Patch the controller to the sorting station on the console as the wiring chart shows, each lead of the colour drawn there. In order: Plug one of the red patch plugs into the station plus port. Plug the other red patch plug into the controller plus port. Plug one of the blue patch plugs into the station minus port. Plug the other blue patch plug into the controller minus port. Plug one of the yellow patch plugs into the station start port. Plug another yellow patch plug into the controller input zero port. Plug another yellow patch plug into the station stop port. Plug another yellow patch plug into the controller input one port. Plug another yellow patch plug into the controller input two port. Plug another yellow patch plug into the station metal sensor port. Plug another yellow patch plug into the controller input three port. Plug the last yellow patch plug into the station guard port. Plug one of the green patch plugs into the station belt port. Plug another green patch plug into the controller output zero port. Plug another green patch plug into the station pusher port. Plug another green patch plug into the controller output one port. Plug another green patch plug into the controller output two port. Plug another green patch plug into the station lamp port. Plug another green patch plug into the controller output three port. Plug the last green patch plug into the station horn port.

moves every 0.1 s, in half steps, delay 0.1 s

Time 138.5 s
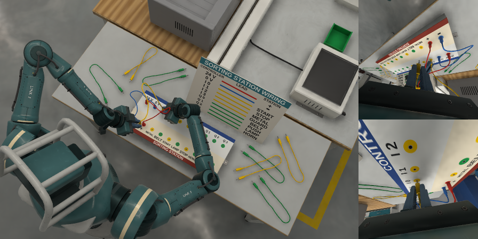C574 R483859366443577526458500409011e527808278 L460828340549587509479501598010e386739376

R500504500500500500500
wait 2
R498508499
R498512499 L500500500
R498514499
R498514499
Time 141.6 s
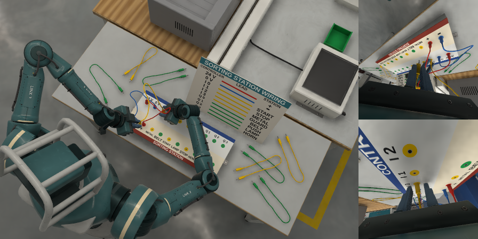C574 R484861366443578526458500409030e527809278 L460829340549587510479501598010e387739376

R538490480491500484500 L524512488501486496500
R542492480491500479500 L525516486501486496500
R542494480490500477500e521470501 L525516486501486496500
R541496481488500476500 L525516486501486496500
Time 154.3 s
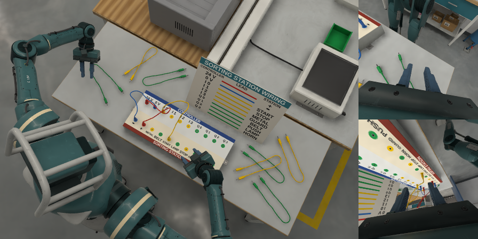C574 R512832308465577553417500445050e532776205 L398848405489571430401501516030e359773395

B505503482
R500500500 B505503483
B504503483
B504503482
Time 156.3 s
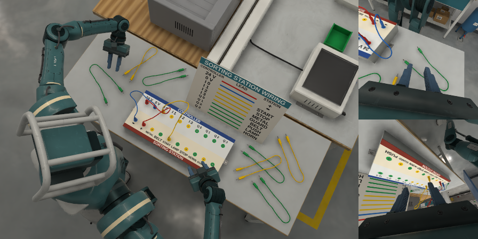C574 R519832297476577559407500462050e519776192 L426848414476571433406501535030e385773412

hold
hold
hold
hold
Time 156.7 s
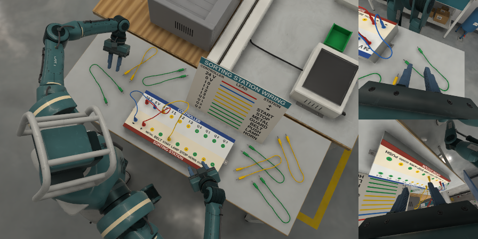C574 R519832297476577559407500462050e519776192 L426848414476571433406501535030e385773412

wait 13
L506506500
L515512501500502500500
L527522502503506499500
L538532502504508500500
L547540501504508500500
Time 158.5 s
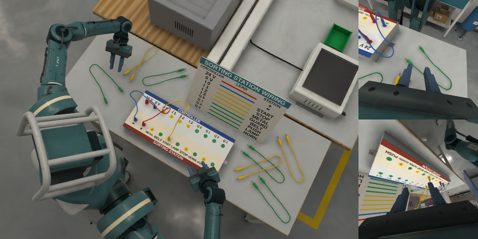C574 R519832297476577559407500462050e519776192 L430852414475571435407501537030e392776412

L551546502503510497500
L549544501503510497500
L545538500504508500500
L532526499
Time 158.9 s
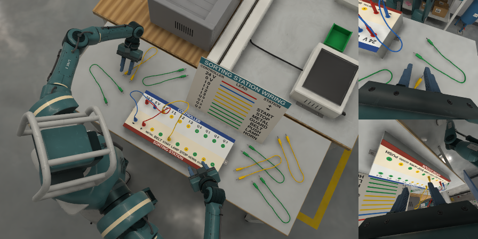C574 R519832297476577559407500462050e519776192 L439860415471573438410501543030e403782410

L519516501503502499500
L510508502
L504502501
hold
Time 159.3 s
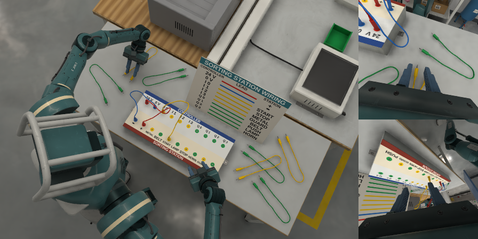C574 R519832297476577559407500462050e519776192 L444864415470574440411501545030e409785408

hold
L500518500
L499536502
L500546500
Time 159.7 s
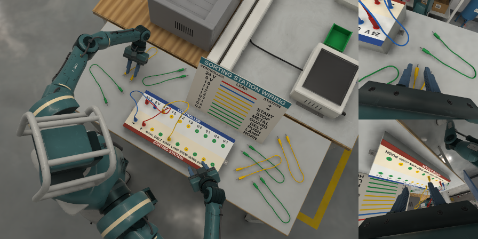C574 R519832297476577559407500462050e519776192 L444867415470574440411501545030e410786408

L500544500
L500536500
L499522502
L500510500
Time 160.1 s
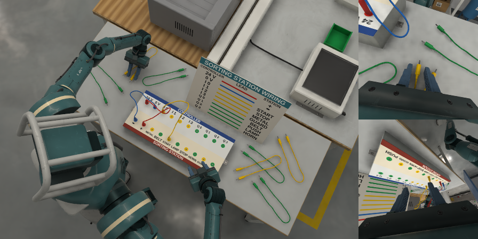C574 R519832297476577559407500462050e519776192 L444875415470574440411501545030e415793404

hold
hold
L499504502500502500469
L497502501
hold
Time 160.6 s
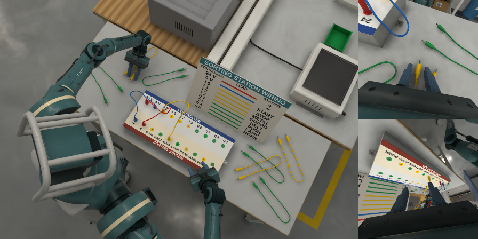C574 R519832297476577559407500462050e519776192 L444875415470574440411501546030e416794403

L500502500
hold
hold
hold
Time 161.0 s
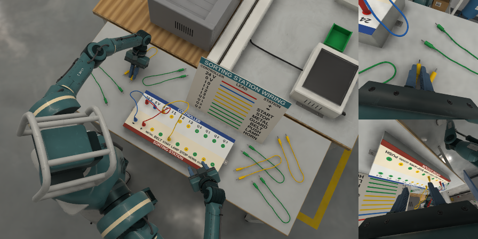C574 R519832297476577559407500462050e519776192 L444875415470574440411501546010e416794403

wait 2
L500498500
L500494500
L500486500503500499500
L500480500503500497500e483470517
L499476502503504497500e485468516
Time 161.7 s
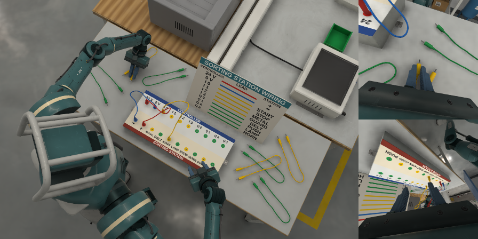C574 R519832297476577559407500462050e519776192 L444873415470575441411501546010e413790405

L499476502503508499500
L499478502503514499500
L497482503503518499500
L497488503503524499500
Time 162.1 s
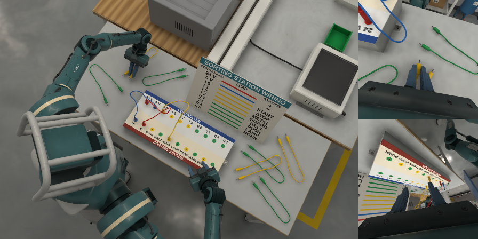C574 R519832297476577559407500462050e519776192 L444869415468576444414501551010e411786407

L495492502501526498500
L497494503501528498500
L496496505503530499500
L496496505503530499500
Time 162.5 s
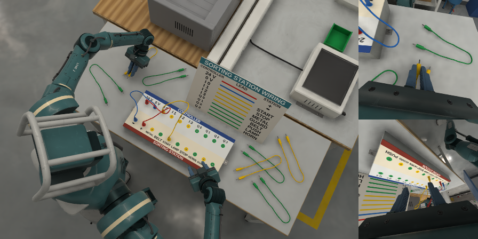C574 R519832297476577559407500462050e519776192 L443867416459578452425501567010e412784408

L496496505501528498500
L496496505501528498500
L496496505503528499500
L498496506503528499500
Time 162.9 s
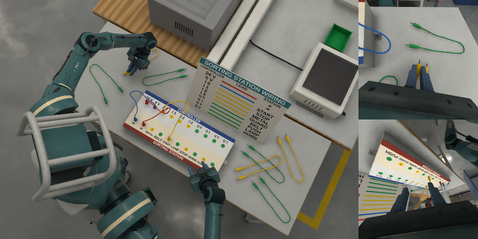C574 R519832297476577559407500462050e519776192 L442866417450579463442501581010e413782408

L498494506501530498500e506484502
L499494504501530498500e504482501
L499494504501528498500e501486503
L498496506501528498500
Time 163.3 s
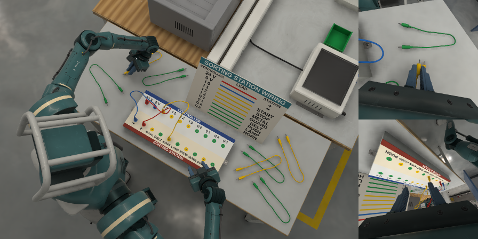C574 R519832297476577559407500462050e519776192 L442865418445580476461501592010e413779408

L498496506501528498500
L500494506499528497500
L500496506499528497500
L500496506501530498500
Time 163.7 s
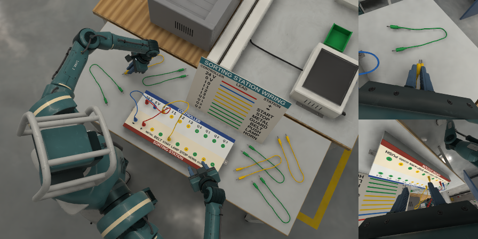C574 R519832297476577559407500462050e519776192 L441864419442581488482501598010e413777409

L500496506501530498500
L499496504501528498500
L499496504499528497500
L500496504499528497500e495484502
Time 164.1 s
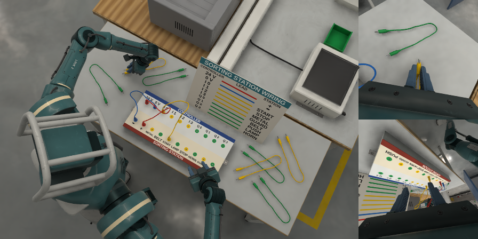C574 R519832297476577559407500462050e519776192 L441863420442582502504501600010e412775409

L500496504499528497500
L500496504499530497500
L500496504501530498500
L502496505501528498500e479502505
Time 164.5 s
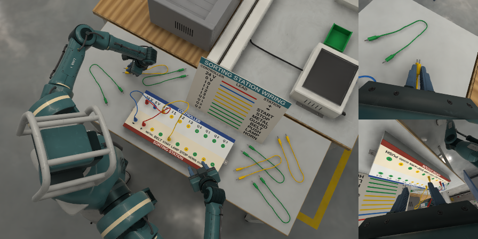C574 R519832297476577559407500462050e519775192 L441862421446583515529501596010e409771410

L502496505499528497500
L500496504499528497500
L500494504499528497500
L501496503498528499500
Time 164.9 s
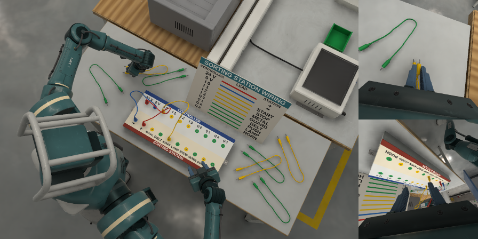C574 R519832297476577559407500462050e519776192 L441861422452584524546501589010e406772411

L503496503499528497500
L503496503499530497500
L501496503498530499500
L500496504498528499500e473506503
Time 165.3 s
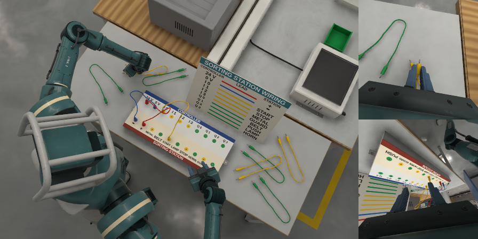C574 R519832297476577559407500462050e519776192 L441860422459585533565501576010e403770412

L502496505499528497500
L501496503499528497500
L504496501498528499500
L504496501498528499500
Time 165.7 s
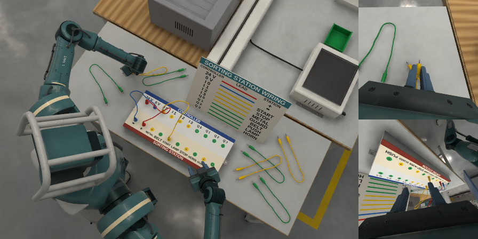C574 R519832297476577559407500462050e519776192 L441859423468586540579501561010e398770412

L504496501498530499500
L501496503498530499500
L504494501496528499500e466506500
L504494501496528499500
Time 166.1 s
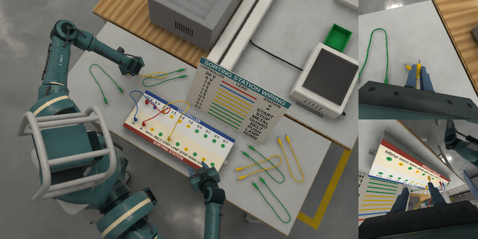C574 R519832297476577559407500462050e519776192 L442859423478587545591501542010e393769412

L501496503498528499500
L504496501499528497500
L504496500498530499500
L504496501498530499500
